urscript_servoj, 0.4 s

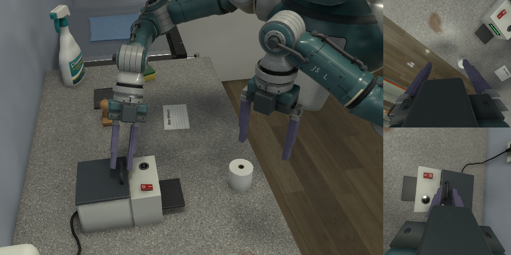R joints 32 65 -39 106 63 -61 -17, 412 -279 1047, 49 18 -86, 68 -69 25, 24. L joints 79 5 -64 97 81 -115 87, 295 -2 1156, 0 0 -100, 0 -100 0, 80. Torso joints 711. Camera 838 197 1647, -64 -44 -63, -56 83 0
servoj([0.5610, 1.1417, -0.6796, 1.8486, 1.1033, -1.0645, -0.2972]) # right
rq_move(177) # right
servoj([1.3713, 0.0922, -1.1249, 1.6872, 1.4052, -2.0117, 1.5124]) # left
rq_move(0) # left
set_torso([0.711])

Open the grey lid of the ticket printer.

servoj([0.5686, 1.0972, -0.6955, 1.8016, 1.0756, -1.0560, -0.3118]) # right
